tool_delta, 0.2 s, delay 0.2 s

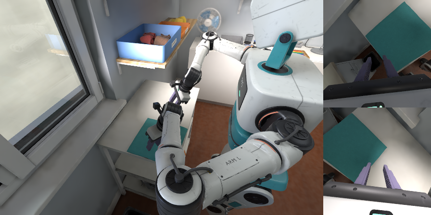R 36 627 703, -40 91 11, -19 -20 96, 45. L -55 627 443, -32 94 12, 75 17 63, 41. Base. Camera 1545, -2 66 75, 100 2 0

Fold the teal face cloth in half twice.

R531509513499499532497 L532491510500505470499 B500500500
